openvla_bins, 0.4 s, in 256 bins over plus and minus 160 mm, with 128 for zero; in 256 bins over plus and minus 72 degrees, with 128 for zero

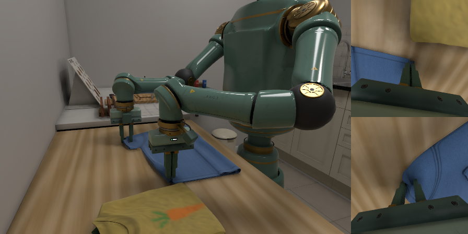R -190 86 864, -2 96 28, 95 -7 31, 21. L -14 151 602, -2 96 28, -95 7 -31, 2. Base. Camera 347, 2 -96 -29

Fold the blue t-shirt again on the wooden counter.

132 128 129 129 128 128 27 128 128 128 128 128 128 0 128 128 128
